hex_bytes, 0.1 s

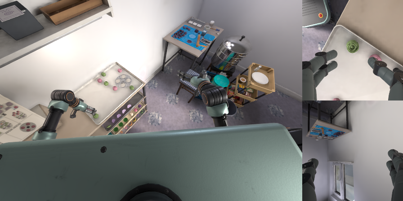R 237 459 404, -7 42 90, -100 0 -7, 126, tips 0 -75 146, 12 74 147, -12 74 147. L -450 692 244, 0 100 0, -98 0 19, 57, tips 0 38 146, 12 -36 146, -12 -37 147. Base. Camera 1658, 0 90 44, 100 0 0

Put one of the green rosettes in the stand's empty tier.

8008007FC8008008000008008008008008008008008008007F28019018008008008A7800800800800800800800800800800800800
